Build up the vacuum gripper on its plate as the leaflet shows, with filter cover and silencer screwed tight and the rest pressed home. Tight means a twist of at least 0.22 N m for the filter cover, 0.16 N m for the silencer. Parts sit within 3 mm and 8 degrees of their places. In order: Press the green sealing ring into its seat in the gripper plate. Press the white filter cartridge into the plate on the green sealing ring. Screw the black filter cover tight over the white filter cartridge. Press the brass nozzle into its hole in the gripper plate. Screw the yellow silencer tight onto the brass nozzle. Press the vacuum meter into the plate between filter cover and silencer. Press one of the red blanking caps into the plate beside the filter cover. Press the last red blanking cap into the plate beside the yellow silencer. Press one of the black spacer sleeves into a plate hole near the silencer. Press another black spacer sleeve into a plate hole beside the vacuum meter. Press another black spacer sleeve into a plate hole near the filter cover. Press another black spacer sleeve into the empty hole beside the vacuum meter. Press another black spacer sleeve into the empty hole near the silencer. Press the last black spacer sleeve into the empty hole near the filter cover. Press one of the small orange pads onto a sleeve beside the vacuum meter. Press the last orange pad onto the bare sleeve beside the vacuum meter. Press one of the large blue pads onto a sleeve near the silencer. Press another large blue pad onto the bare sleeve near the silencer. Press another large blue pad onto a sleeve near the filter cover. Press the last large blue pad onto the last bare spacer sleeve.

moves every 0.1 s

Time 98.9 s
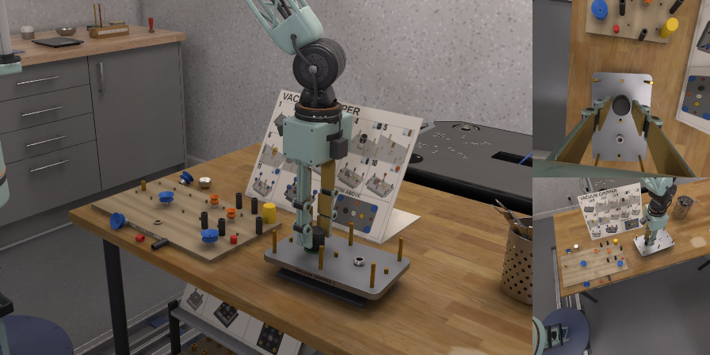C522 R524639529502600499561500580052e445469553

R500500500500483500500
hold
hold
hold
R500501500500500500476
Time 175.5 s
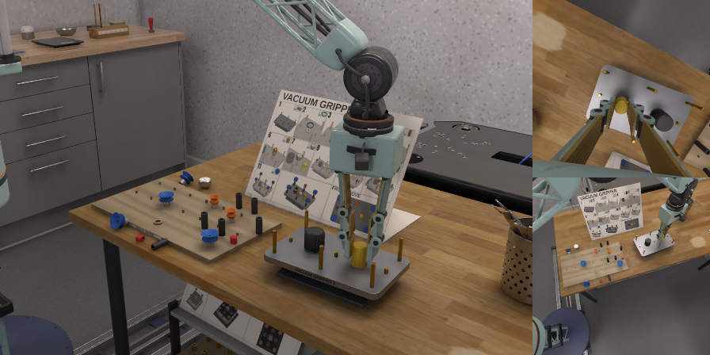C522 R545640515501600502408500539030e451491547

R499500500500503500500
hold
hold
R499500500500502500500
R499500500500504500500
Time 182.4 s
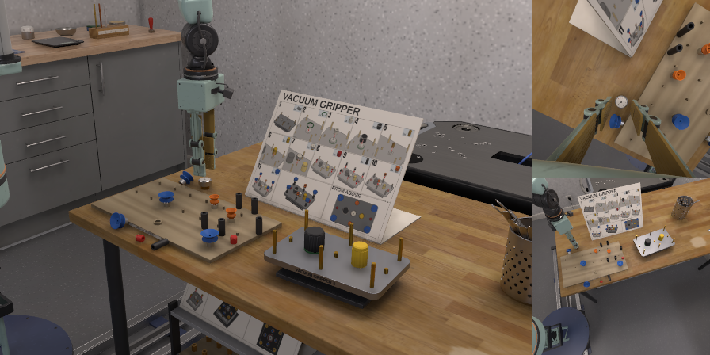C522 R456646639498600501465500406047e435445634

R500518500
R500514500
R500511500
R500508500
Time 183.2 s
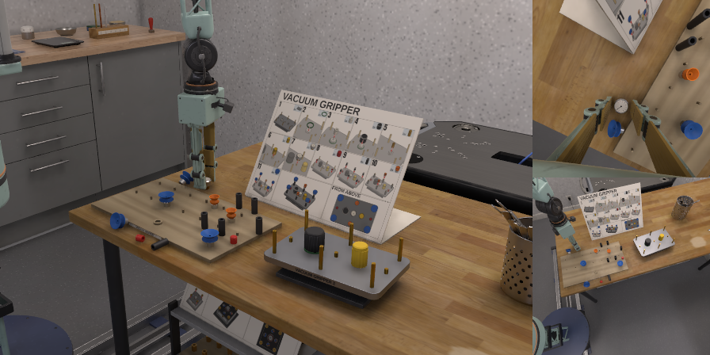C522 R455654639498600501466500406047e439452634

hold
R500500500500500500477
hold
hold
hold
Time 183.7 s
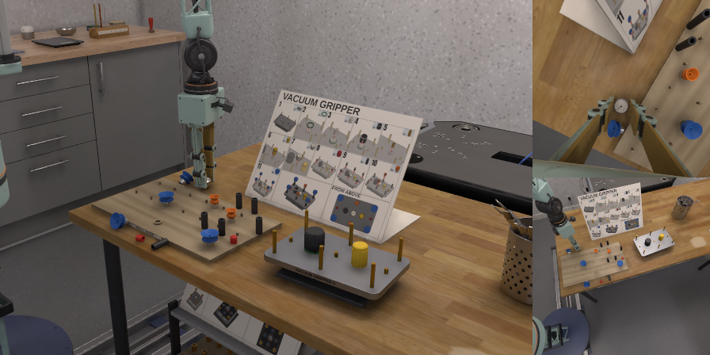C522 R455654639498600501466500406035e439452634

hold
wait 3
R500498500
R500496501
R500491500
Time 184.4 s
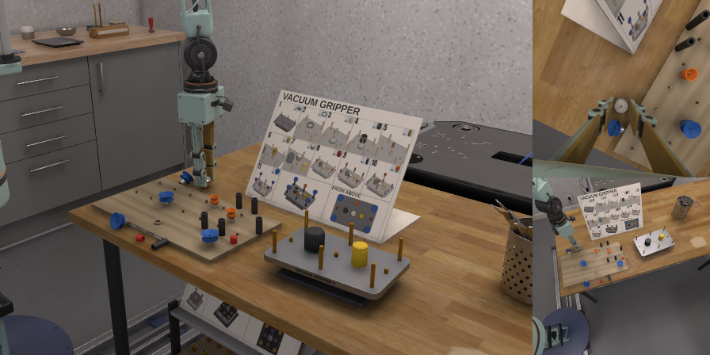C522 R456653639498600501466500406034e439451634

R500487500
R500480500
R500475500
R501469497500498501500
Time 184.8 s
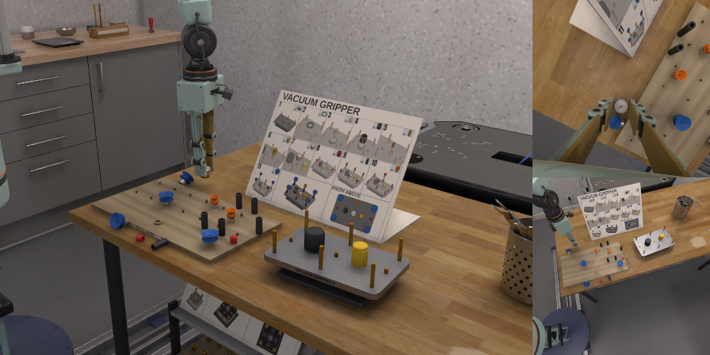C522 R456644639498600501466501406034e435444633

R504467493500495501500
R509464486500490501500
R514463480500486500500
R516464475500484501500
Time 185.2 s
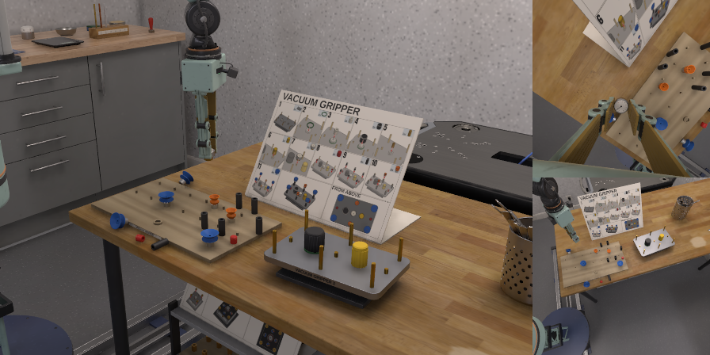C522 R460629633498600501481501402034e428432626

R516468474499483501500
R517476474499482500500
R517485474499481500500
R517493475499481500500
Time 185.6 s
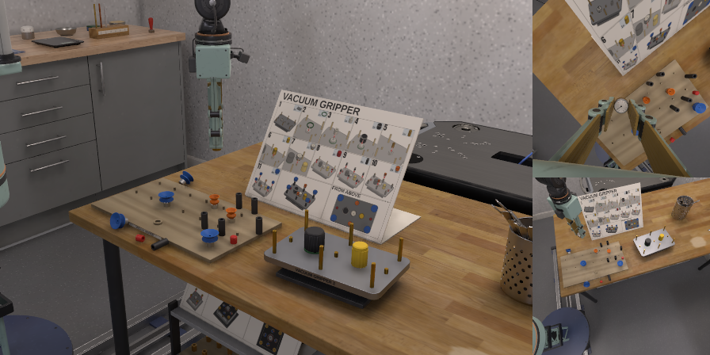C522 R466620623497600501504501400034e424425616

R517499475499482500500
R517501475499482499500
R516501475499482499500
R516499475499481499500
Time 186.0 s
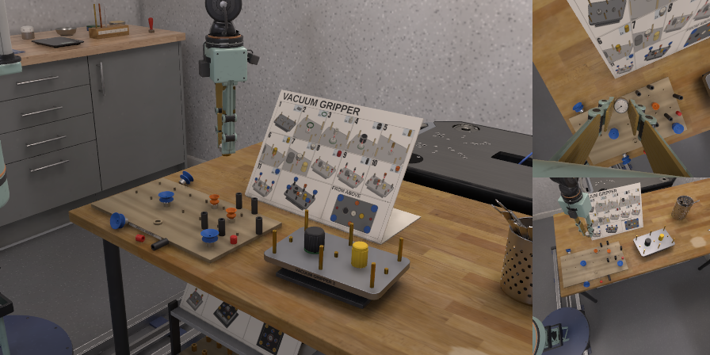C522 R474620612497600500534501406034e427427608

R516499475499481499500
R516500475499482499500
R516500475499482499500
R516500475500482499500
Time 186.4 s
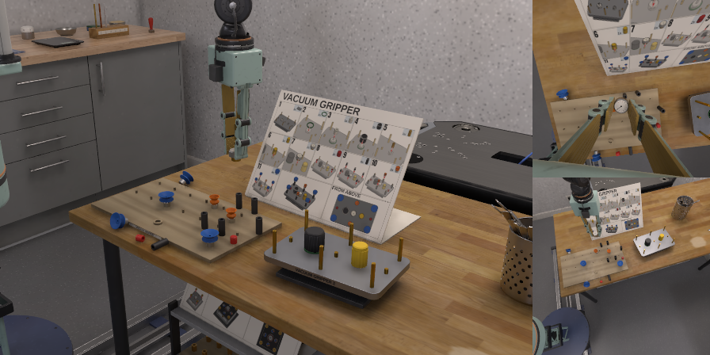C522 R481620602498600499558501419034e428429601

R516500475500482499500
R516501475499482499500
R517500475499481499500
R517500476499481499500
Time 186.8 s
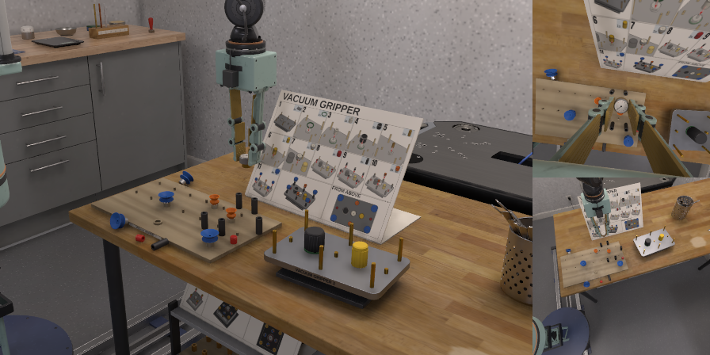C522 R488620592498600499578501438034e431431594

R516499476499482500500
R516499475499482499500
R516500475499482499500
R516500475500482499500
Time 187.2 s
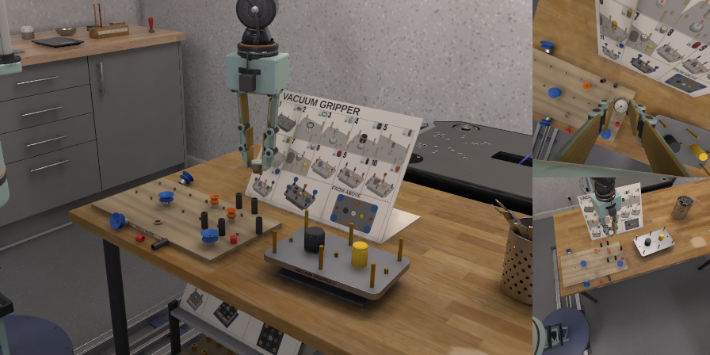C522 R494620581498600498592501461034e432434587

R515500477500483499500
R509499485499489499500
R504499494499496499500
hold
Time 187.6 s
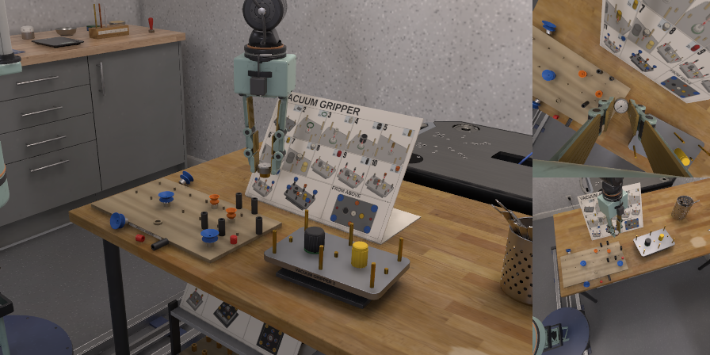C522 R498620576499600498596500473034e433436583

hold
R506500491500493500500
R513500480500485500500
R517500474501481500500
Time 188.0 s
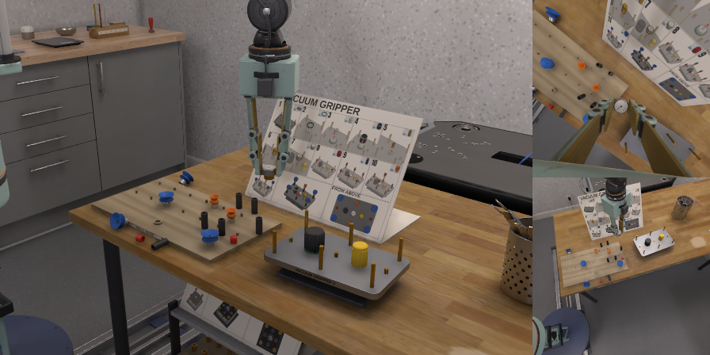C522 R501620571499600498599501487034e434437581

R517500474500482500500
R516499475500482499500
R517500476499482499500
R516500475499482499500
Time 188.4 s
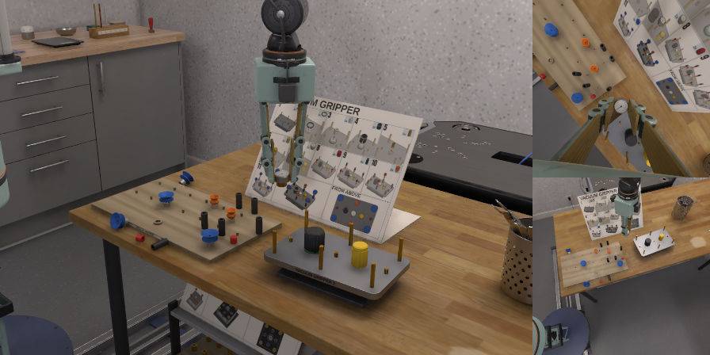C522 R508619561499600498599501513034e436442574

R516499475499481499500
R516499475499481499500
R516499475500482499500
R516500476500482499500
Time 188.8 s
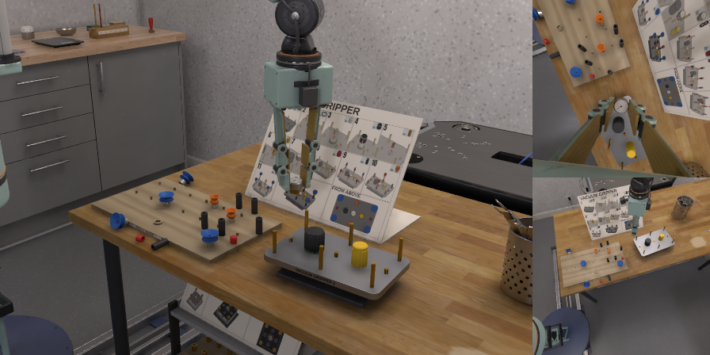C522 R515619551500600499592501540034e438446568

R517500475500482499500
R517499475499482498500
R516500475499482499500
R516501475499481499500
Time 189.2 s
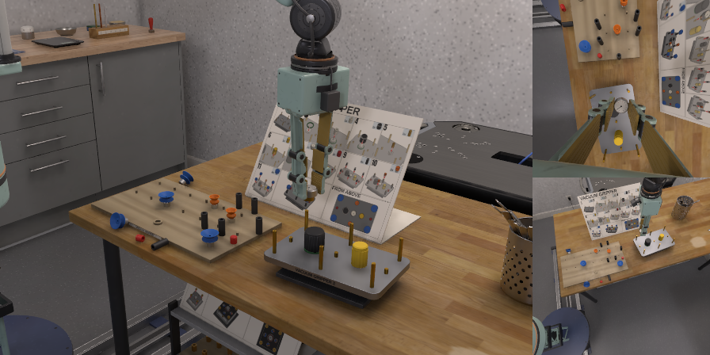C522 R522619541500600499578500563034e440452562

R516501475499482499500
R516502475500483498500
R516504476500485498500
R517509475499490499500
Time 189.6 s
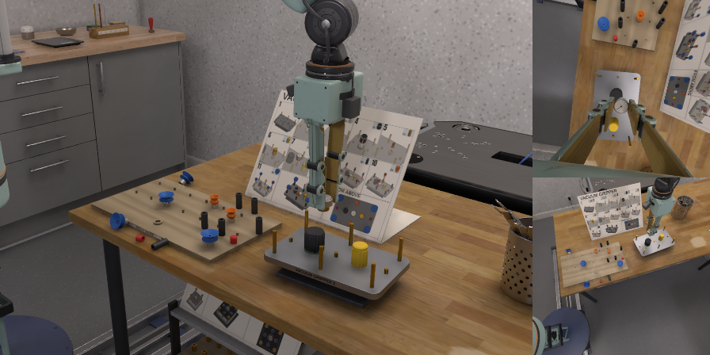C522 R529620530501600500561499579034e442459556

R516513476499495499500
R514518480499498499500
R510519485
R506518491
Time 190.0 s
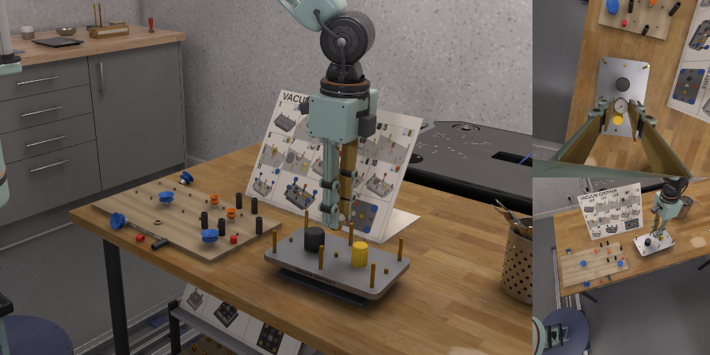C522 R534627523501600500558500581034e445470551

R503517496
R501515499
R500515500
R499516500
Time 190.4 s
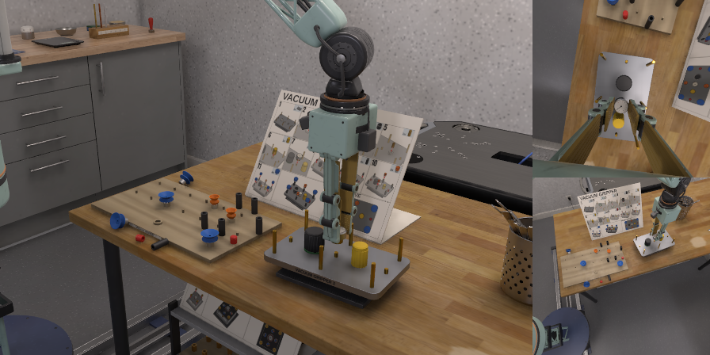C522 R534634522502600499558500581034e447474550

R500514500
R500510500
R500506500
R500503500
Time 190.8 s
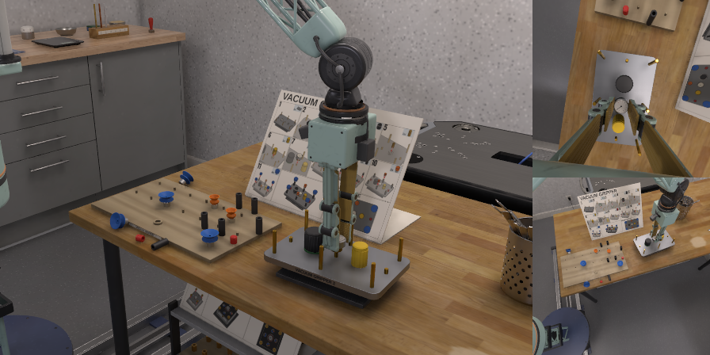C522 R534638522502600499558500581034e448478550

hold
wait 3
R500501500
R500502500
R500503500
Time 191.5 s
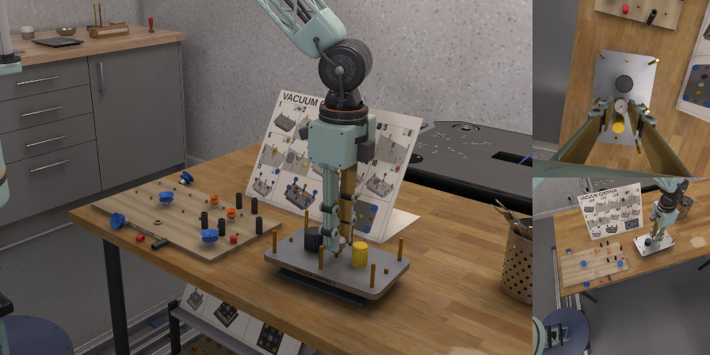C522 R534638522502600499558500581034e448478550

R500503500
R500503500
R499503500
R499503500
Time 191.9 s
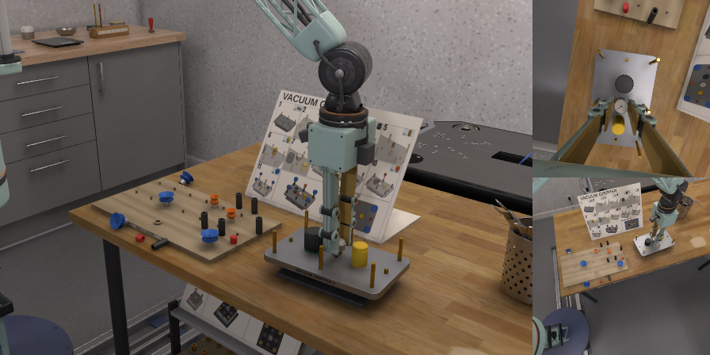C522 R534640522502600499558500581034e448479550

R500503500
R500503500
R500503500
R500502500
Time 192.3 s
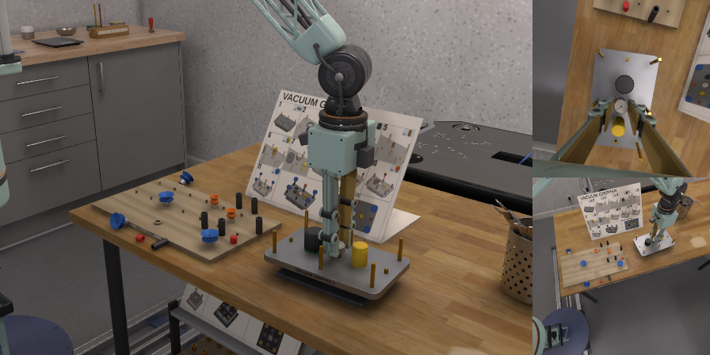C522 R534641522502600499558500581034e448480550

R500502500
R500503500
R500503500
hold
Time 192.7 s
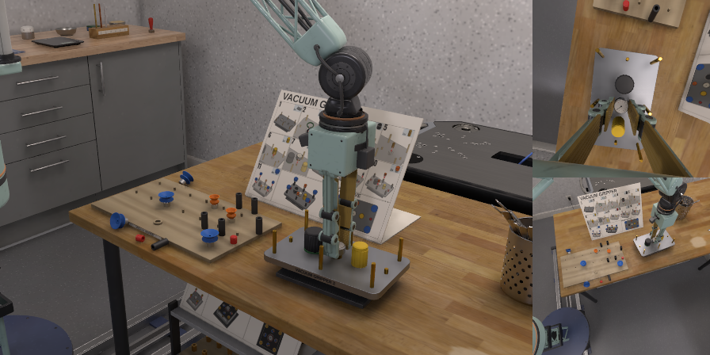C522 R534641522502600499558500581034e449480550

R499504500
hold
R500505500
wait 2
R499503500
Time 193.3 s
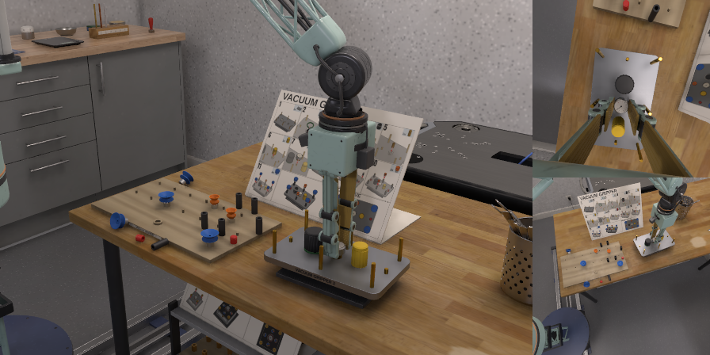C522 R534641522502600499558500581034e449480550

R499501500
R499500500
R500498500
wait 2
R500499500
R500500500500500500514
R499500500500500500509
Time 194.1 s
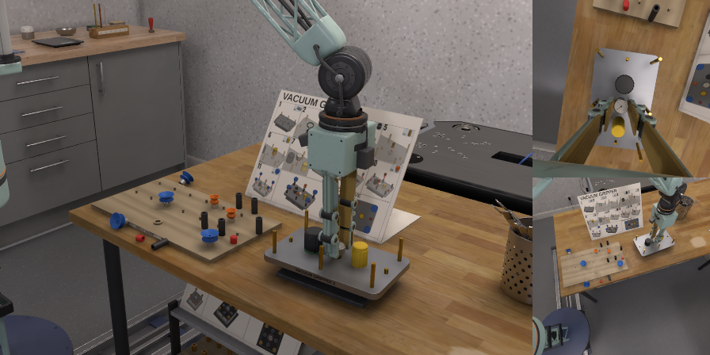C522 R534641522502600498559500581034e449480550

hold
R500500500
hold
R500499500
R500497500
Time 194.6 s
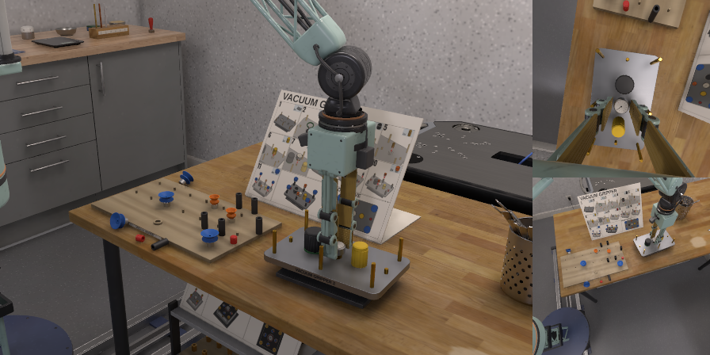C522 R534641522502600499558500581044e449480550

R500492500
R500489500
R500484500
R500482500
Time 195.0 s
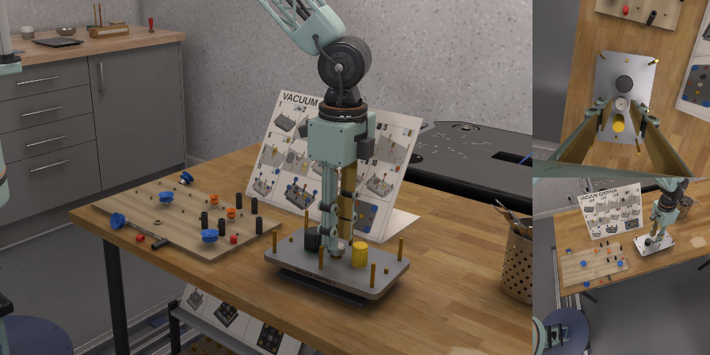C522 R534636522502600498558500581044e448477550

R500483500
R500487500
R500494500
hold
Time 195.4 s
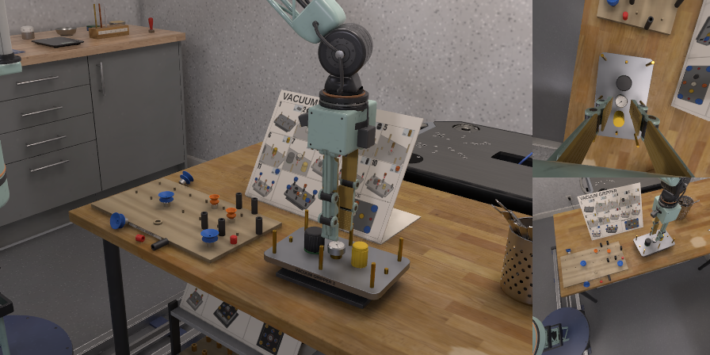C522 R534631522502600498558500581044e446473551

hold
hold
R499496501
R497490502
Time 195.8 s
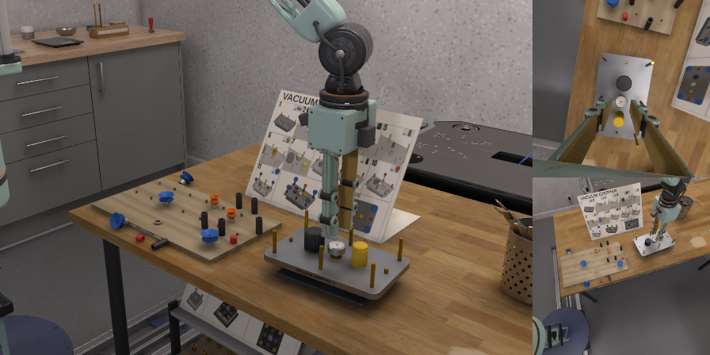C522 R534631522502600499558500581044e446473551

R490484505
R482481508500500499503
R472483515500499498500
R463488521500499498496
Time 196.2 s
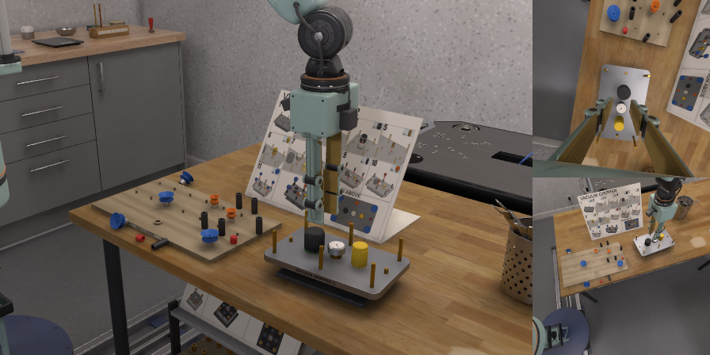C522 R525624527505600498558499582047e441461553

R457495524500500498500
R455499524500501498492
R453501523500500498500
R453502523500500498500
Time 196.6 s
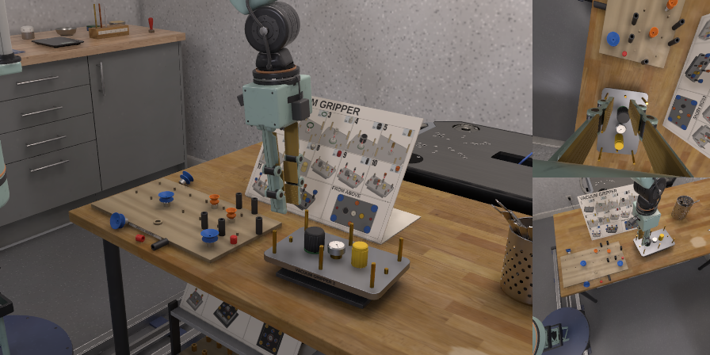C522 R506623536511599497558496581039e434444557

R453503521500500498500
R453505520500501499496
R452507519500501499500
R451508518499500500500
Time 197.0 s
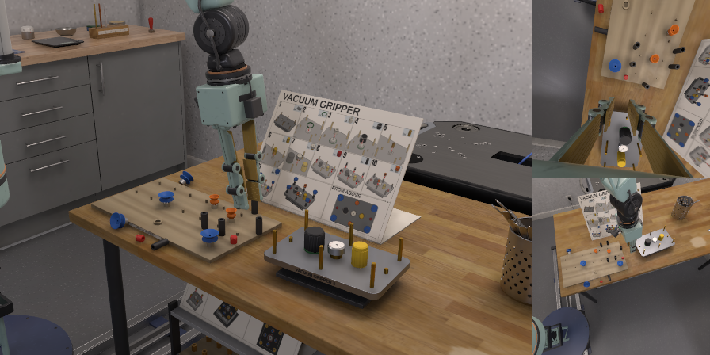C522 R486626544516599495559494581035e428435560

R451509517499500500500
R455509516499500500497
R468507510500500500500
R483504505
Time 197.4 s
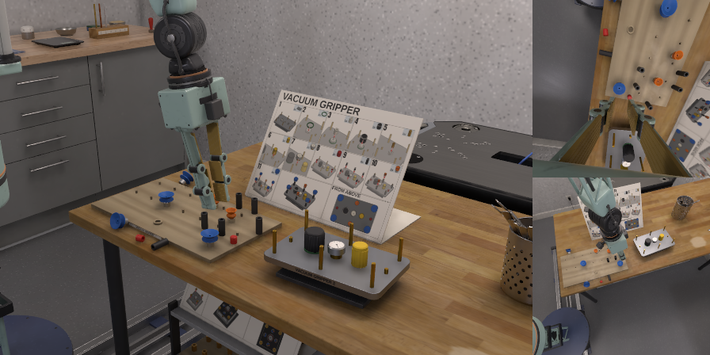C522 R470628549519598494558494581032e426431562

R491503503
R493503504
R493502503500500501500
R492502502
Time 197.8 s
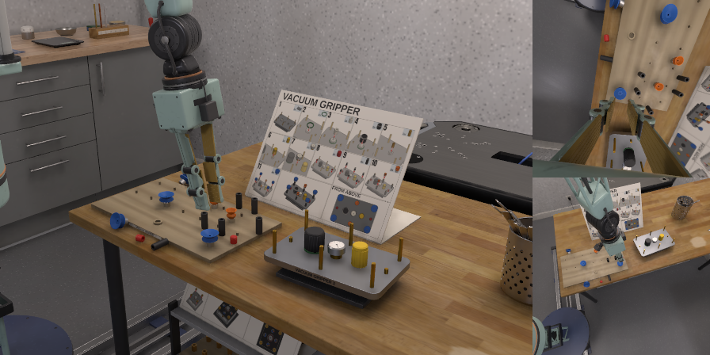C522 R468629550518598494558494581032e426431562

R491503502499500500500
R491502502
R492502502
R492502502499501500500
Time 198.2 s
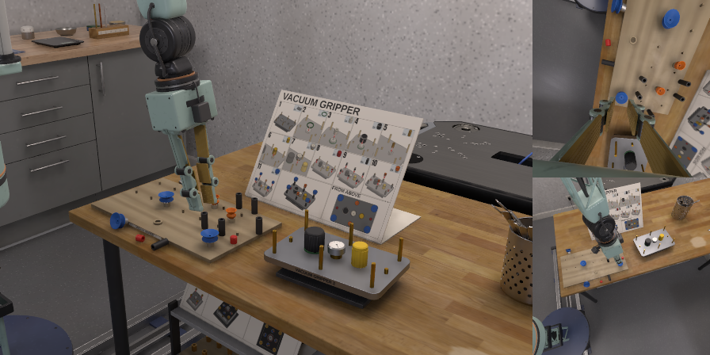C522 R464630551518598493558495581032e426431562

R492503503
R482506505499500499503
R467510510498500499503
R454514513498500498497
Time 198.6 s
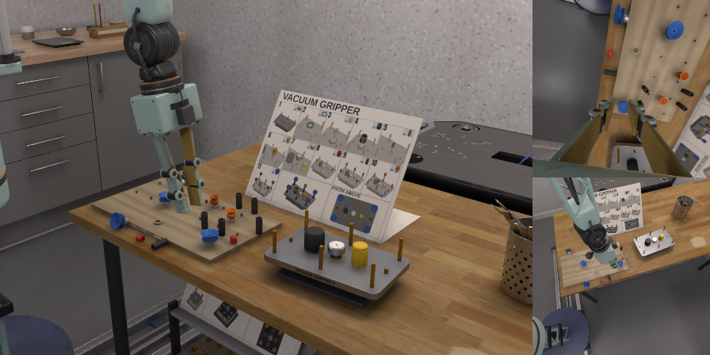C522 R454633554520598491559495581035e427432563

R451516513498500498500
R452517511498500498493
R455517511497499499500
R462517510497497500500
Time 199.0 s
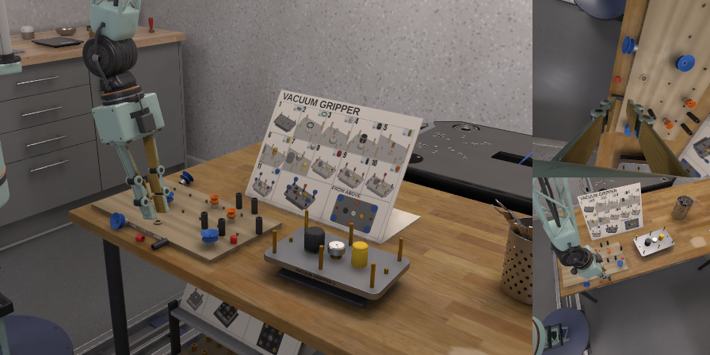C522 R436639558524596489558495581027e432440563

R471519507498495501500
R479520506498494502500
R484521505498494502500
R488520505499494502500
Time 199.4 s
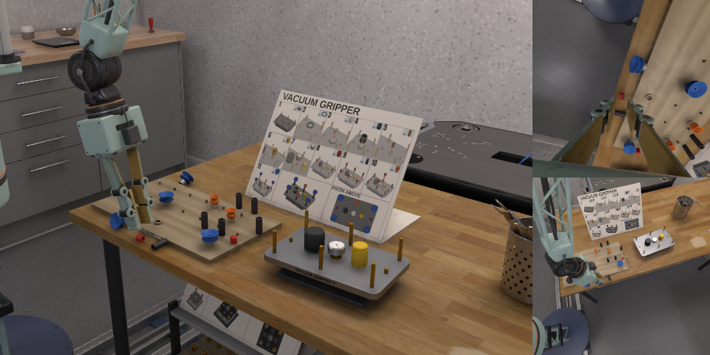C522 R426648561524596487550499586027e439451562

R490518504499495501500
R493515503
R496512503
R498509502
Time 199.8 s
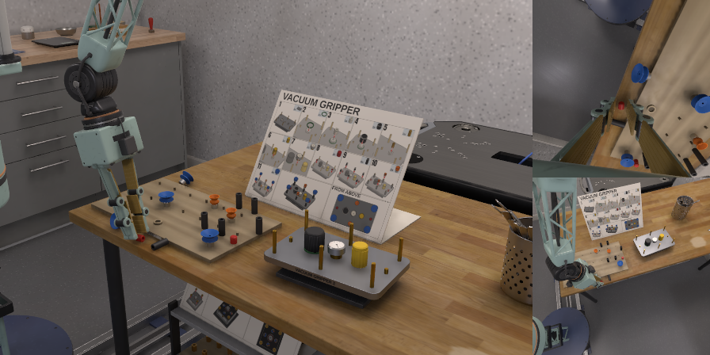C522 R423654562524596487547500588027e444460562

R499506502
R499503501
hold
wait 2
R500501500
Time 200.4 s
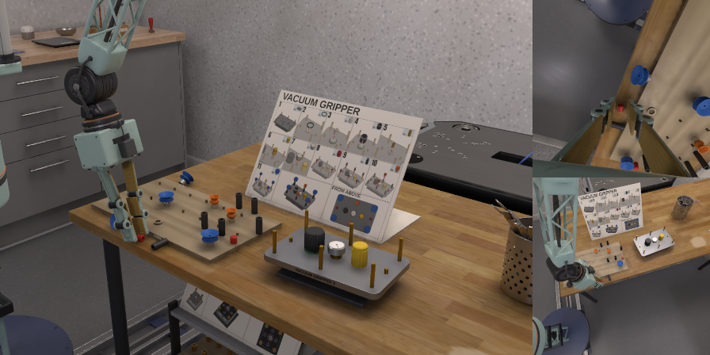C522 R423656562524596487547500588027e445463562

R501502500500499500496
hold
R500501500
R500501500
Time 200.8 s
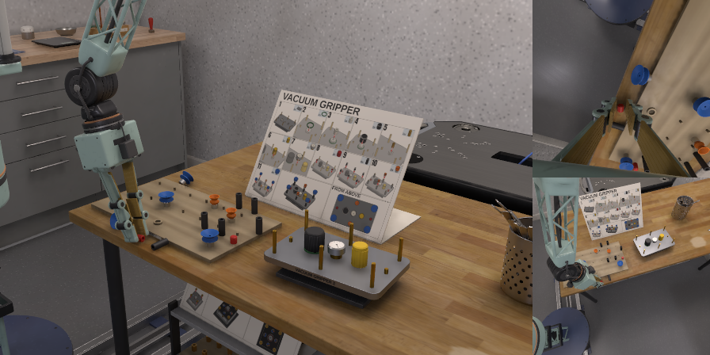C522 R423656562524596488547500588023e445463562

R500501500
hold
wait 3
R500500500500500500484
hold
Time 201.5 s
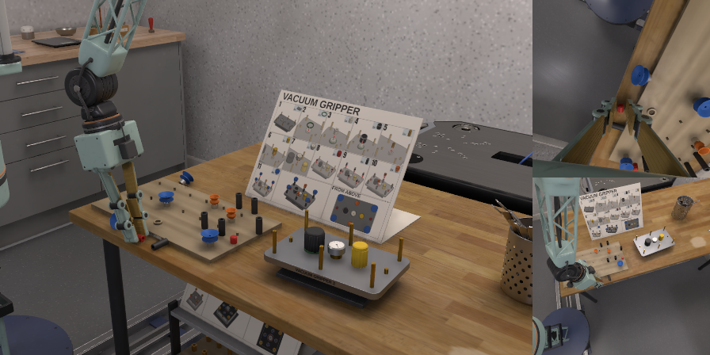C522 R423656562524596488547500588023e445463562

hold
hold
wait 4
R500499500
R500496500
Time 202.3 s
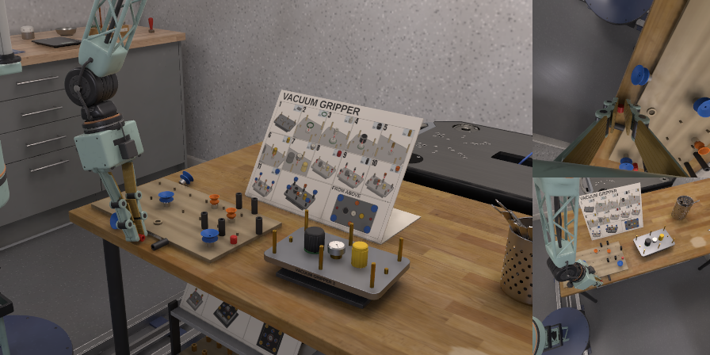C522 R423656562524596488547500588015e445463562

R501492499500501500500
R503488499
R506483497501503500500
R509478495501506500500
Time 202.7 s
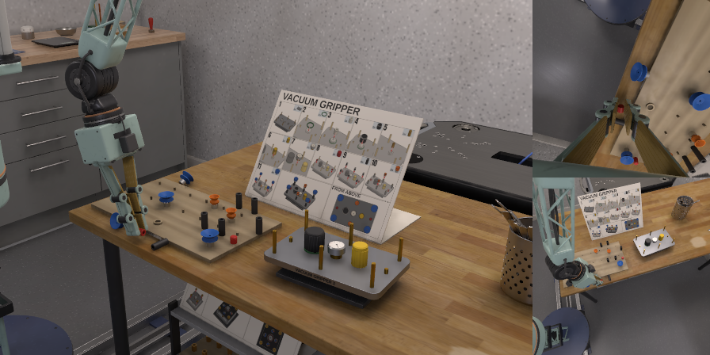C522 R425651562524596487549499587015e442457562

R512474493502508500500
R515471493502509499500
R516471492503511498500
R518473491503512497500
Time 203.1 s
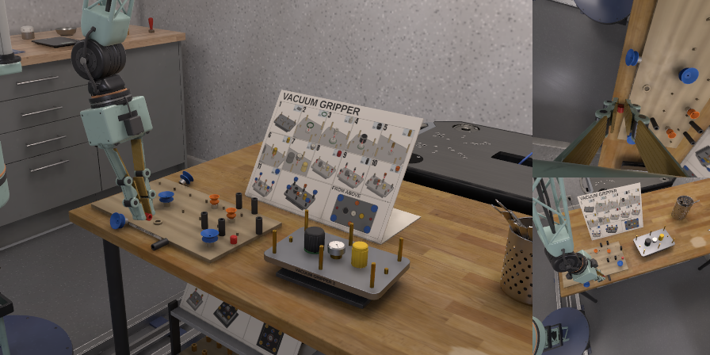C522 R430640559524596487560496580015e433442563

R521479490503513495500
R523483490502514493500
R524487491502515491500
R525488491503516490500
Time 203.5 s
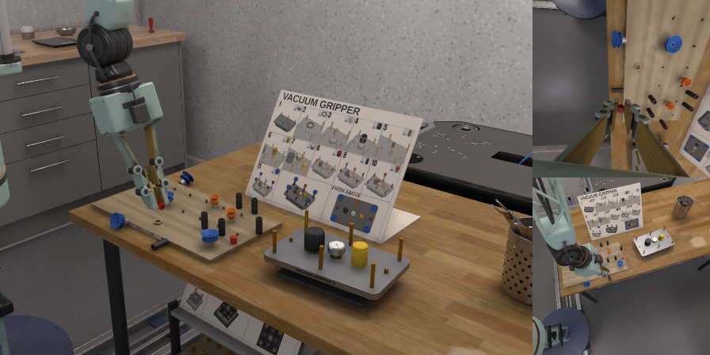C522 R439632555529595486574487566015e428434562

R525490490504516489500
R525490490504516489500
R525491491504515489500
R524491492505515489500
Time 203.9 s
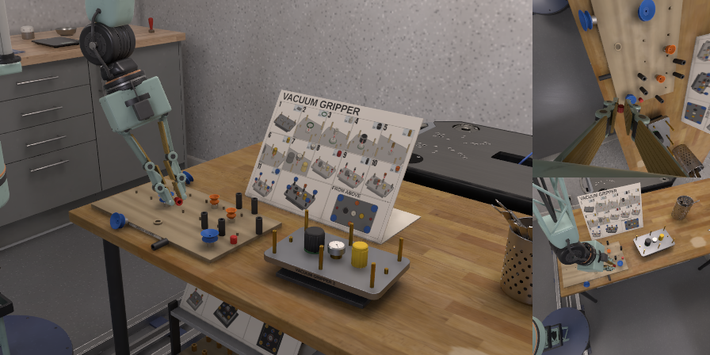C522 R449628552537591484584474548015e426432561

R524491492506515488500
R524491492506515488500
R523491492506515488500
R523492493507514489500
